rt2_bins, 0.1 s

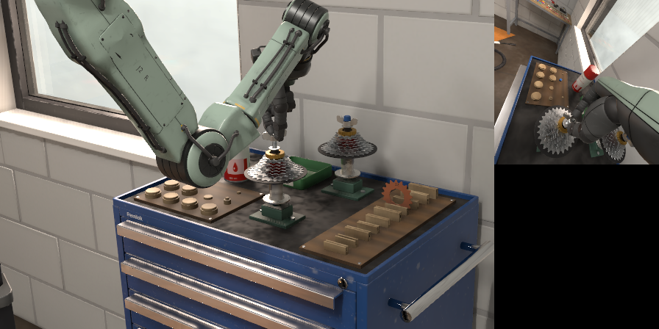R 550 259 186, -2 -6 -100, 10 99 -6, 5, tips 19 39 149, 21 73 150, 8 53 79, -13 51 70. Base. Camera -190 -1109 656, 42 85 -33, 89 -46 -5

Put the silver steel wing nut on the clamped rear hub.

0 128 128 127 128 128 128 255 128 128 128 128 128 128 128 128 128 128 128 128 128 128 128
